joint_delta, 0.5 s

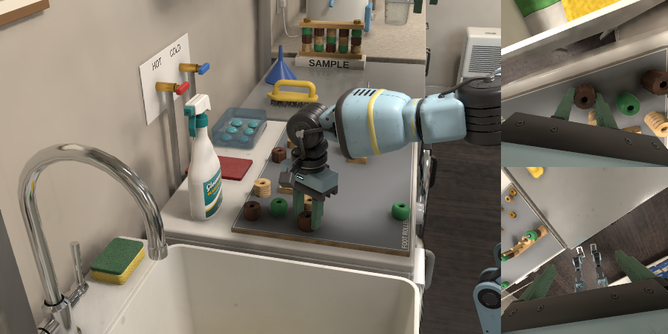R joints 133 20 -78 97 -69 106 -99, 428 -56 1173, 0 0 -100, 0 -100 0, 110. L joints 113 91 -104 84 91 -76 -108, 373 652 885, 0 0 -100, 98 -19 0, 36. Torso joints 437. Base. Camera -92 1441 1509, 53 -69 -48, -80 -59 -3

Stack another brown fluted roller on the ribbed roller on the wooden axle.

L529515564590482408576490 B500500500
